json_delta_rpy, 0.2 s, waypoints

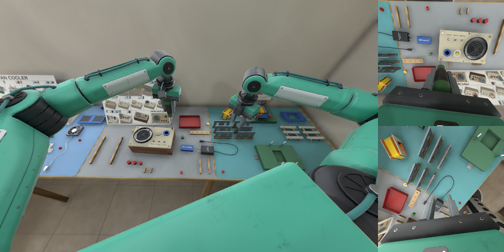R 424 -373 188, 0 0 -100, -94 -34 0, 30. L 579 -96 223, 1 1 -100, 51 86 2, 29. Base. Head -20 49. Camera 129 -30 617, 62 -23 -75, -34 -94 0

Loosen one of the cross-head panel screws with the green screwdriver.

{"right": {"position": {"x": 0.1, "y": 0.0, "z": -0.1}, "rotation": {"roll": 0.5, "pitch": 0.2, "yaw": -0.3}}, "left": {"position": {"x": -0.2, "y": -0.3, "z": -4.1}, "rotation": {"roll": 0.0, "pitch": 0.0, "yaw": 17.5}, "grip": 0.00}, "base": {"forward": 0.1, "left": 0.5, "turn_left": 0.0}, "head": {"pan": -0.1, "tilt": 0.0}}
